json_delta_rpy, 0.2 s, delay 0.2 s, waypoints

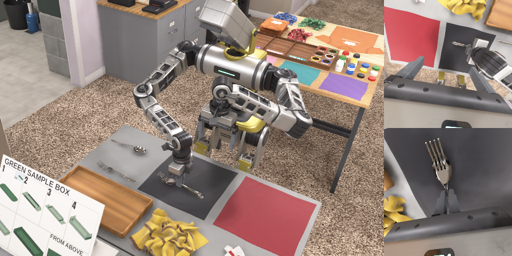R 461 6 854, 0 0 -100, -100 -2 0, 6. L 446 133 1113, 0 0 -100, 0 -100 0, 110. Base. Camera 1433 566 1952, -71 -38 -59, -50 86 5

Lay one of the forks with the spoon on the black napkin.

{"right": {"position": {"x": 0.2, "y": -0.1, "z": -3.5}, "grip": 0.00}, "left": {"position": {"x": -0.2, "y": -0.1, "z": -0.3}}, "base": {"forward": 0.2, "left": -0.1, "turn_left": 0.0}}
